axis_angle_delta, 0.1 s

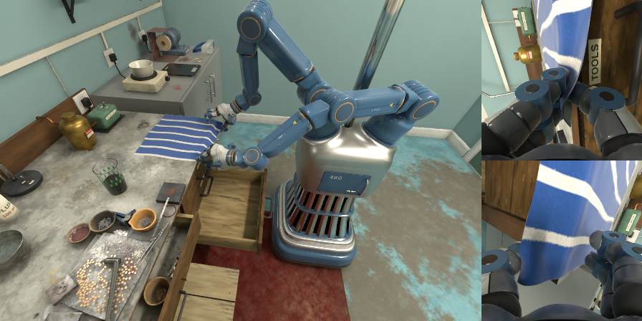R -10 -587 758, 24 -76 -60, 19 -57 80, 56, tips 0 -40 116, 15 39 117, -15 39 118. L 236 -574 771, -21 -94 -28, 6 27 -96, 0, tips 0 12 115, 17 0 116, -16 -2 117. Camera 831 -347 1342, -72 -10 -69, -14 99 1

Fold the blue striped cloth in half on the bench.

right position: 0.0 0.7 0.4; rotation: 0.94 0.28 -0.21 2.3; gripper: 4.7; thumb: 0.0 0.5 0.0; index: 0.0 -0.5 0.0; middle: 0.0 -0.5 0.0
left position: 0.0 0.0 0.0; thumb: 0.0 -0.6 -0.4; index: -0.2 0.4 -0.2; middle: 0.1 0.5 -0.4
